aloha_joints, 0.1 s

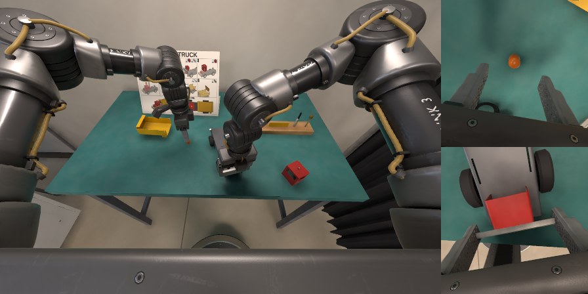R joints 108 5 -107 124 -68 4 11, 389 -49 64, 4 1 -100, 27 -96 0, 91. L joints 107 15 -118 88 -67 17 82, 570 150 65, 0 -1 -100, 99 17 0, 64. Torso joints 703. Base. Head 0 52. Camera 125 0 532, 62 0 -79, 0 -100 0
[1.869, 0.262, -2.057, 1.541, -1.168, 0.303, 1.437, 0.59, 1.877, 0.090, -1.869, 2.161, -1.188, 0.064, 0.201, 0.83, 0.703, 0.000, 0.000, 0.000, 0.002, 0.906]

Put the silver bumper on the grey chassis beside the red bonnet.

[1.869, 0.262, -2.057, 1.540, -1.168, 0.303, 1.437, 0.59, 1.872, 0.091, -1.873, 2.161, -1.187, 0.058, 0.198, 0.74, 0.703, 0.000, 0.000, 0.000, 0.003, 0.906]
